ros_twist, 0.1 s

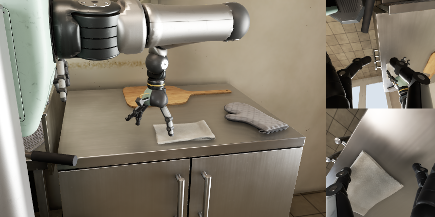R 398 -429 49, 0 3 -100, 71 70 2, 125, tips 0 -71 146, 23 103 129, 0 72 147, -23 103 129. L 290 -146 249, 12 -21 -97, 98 -16 16, 36, tips 0 28 145, 23 -102 130, 0 -26 147, -23 -103 129. Camera -601 -224 521, 91 -21 -37, -22 -97 2

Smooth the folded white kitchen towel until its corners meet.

right_twist: {linear: {x: 0.031, y: -0.015, z: 0.000}, angular: {x: -0.05, y: 0.02, z: -0.65}}
right_gripper: {position: 0.126}
right_thumb: {thumb_x: 0.000, thumb_y: 0.000, thumb_z: 0.000}
right_index: {index_x: 0.000, index_y: 0.000, index_z: 0.000}
right_middle: {middle_x: 0.000, middle_y: 0.000, middle_z: 0.000}
right_ring: {ring_x: 0.000, ring_y: 0.000, ring_z: 0.000}
left_twist: {linear: {x: 0.000, y: 0.000, z: 0.000}, angular: {x: 0.00, y: 0.00, z: 0.00}}
left_gripper: {position: 0.036}
left_thumb: {thumb_x: 0.000, thumb_y: 0.000, thumb_z: 0.000}
left_index: {index_x: 0.000, index_y: 0.000, index_z: 0.000}
left_middle: {middle_x: 0.000, middle_y: 0.000, middle_z: 0.000}
left_ring: {ring_x: 0.000, ring_y: 0.000, ring_z: 0.000}
